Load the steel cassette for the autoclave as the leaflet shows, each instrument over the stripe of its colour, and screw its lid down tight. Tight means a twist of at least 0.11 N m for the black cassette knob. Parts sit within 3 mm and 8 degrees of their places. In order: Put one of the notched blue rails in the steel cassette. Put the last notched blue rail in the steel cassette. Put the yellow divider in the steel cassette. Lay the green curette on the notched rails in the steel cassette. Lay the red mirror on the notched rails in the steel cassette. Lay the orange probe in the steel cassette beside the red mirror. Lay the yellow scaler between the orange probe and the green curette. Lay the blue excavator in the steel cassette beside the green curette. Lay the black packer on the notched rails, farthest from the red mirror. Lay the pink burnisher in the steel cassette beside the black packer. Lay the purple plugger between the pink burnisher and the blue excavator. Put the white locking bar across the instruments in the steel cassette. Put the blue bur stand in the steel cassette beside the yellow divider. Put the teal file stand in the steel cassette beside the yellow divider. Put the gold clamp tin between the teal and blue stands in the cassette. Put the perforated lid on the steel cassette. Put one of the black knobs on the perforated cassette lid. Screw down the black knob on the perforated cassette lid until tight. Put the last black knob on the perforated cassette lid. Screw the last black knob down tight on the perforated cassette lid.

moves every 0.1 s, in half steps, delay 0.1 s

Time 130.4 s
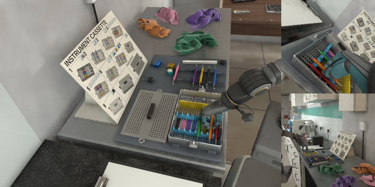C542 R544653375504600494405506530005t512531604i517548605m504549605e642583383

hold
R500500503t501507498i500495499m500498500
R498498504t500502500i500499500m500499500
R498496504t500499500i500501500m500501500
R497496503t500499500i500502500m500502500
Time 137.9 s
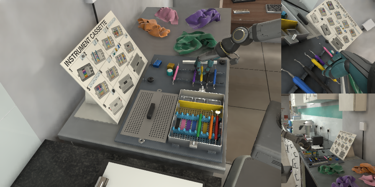C542 R551650447486599502405486529003t512532605i518547606m503548605e643582397

R489450438
R487464427
R486476422499502498500
R487484419
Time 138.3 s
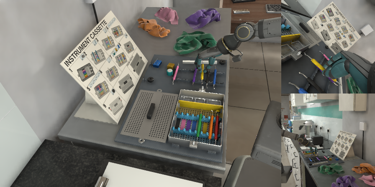C542 R549642438486599502405486529003t512532605i518547606m503548605e647582393

R488490418
R490496417
R488500418500500500500
R487502419
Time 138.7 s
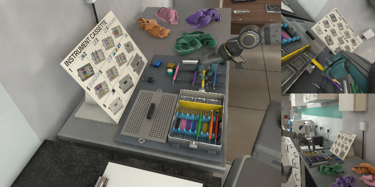C542 R547640424486599502406486530003t512532605i518547606m503548605e650584388

R485500418
R487498417499500498500
R487498417
R488500418
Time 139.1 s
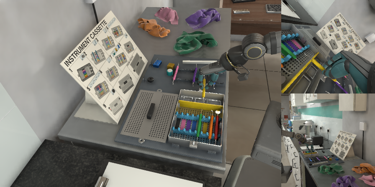C542 R545640410486599502406486530003t512532605i518547606m503548605e652585384

R488500418
R487500417500502500500e494506471
R487506417e493506470
R487516417e489506472
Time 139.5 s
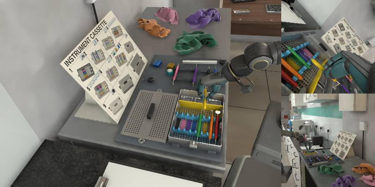C542 R543640395487599502406487530003t512532605i518547606m503548605e651585380

R488524421e488506476
R490530430e485506479
R493532448e486504483
R496530467e490502488
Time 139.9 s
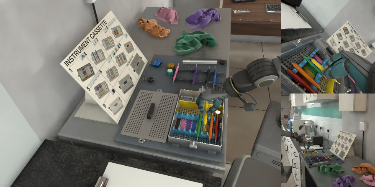C542 R541644381487599503406487531003t512532605i518547606m503548605e649587375

R497520484e492500494
Re496500498
hold
hold
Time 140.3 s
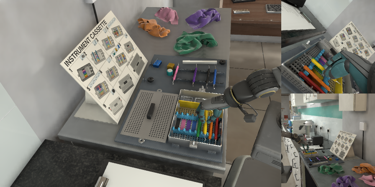C542 R540648377487599503406487531003t512532605i518547606m503548605e648587374

R500500503499500498500
hold
hold
hold
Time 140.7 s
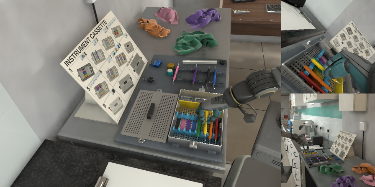C542 R540648377488599502406488531003t512532605i518547606m503548605e647587374

R500500503
R500504503498504501500
R500506503498506501500
R500508503498506501500
R500508503498506501500
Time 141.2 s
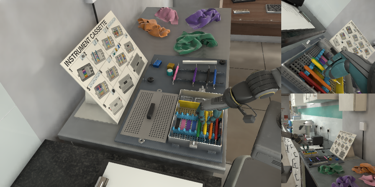C542 R540648377487599502407487533003t512532605i518547606m503548605e647587373

R500508503
R500506503
R500506503
R500506503
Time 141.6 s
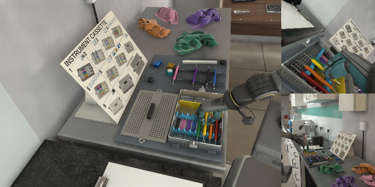C542 R540650377487599502407487535003t512532605i518547606m503548605e647587372

R501506502
R500506500
hold
R498504501
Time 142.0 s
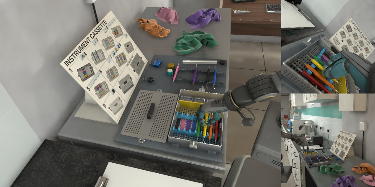C542 R541651377487599502407487535003t512532605i518547606m503548605e647587372

hold
R500504503t503511496
hold
R498504501
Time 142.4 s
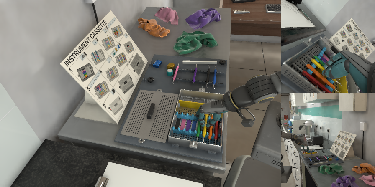C542 R540652377487599502407487535003t512532604i518547606m503548605e647587372

hold
R500504503
hold
R501504502
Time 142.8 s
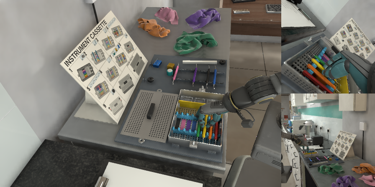C542 R540652377487599502407487535003t513532604i518547606m503548605e646588371

R501504502
R500504503
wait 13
Rt501511497
hold
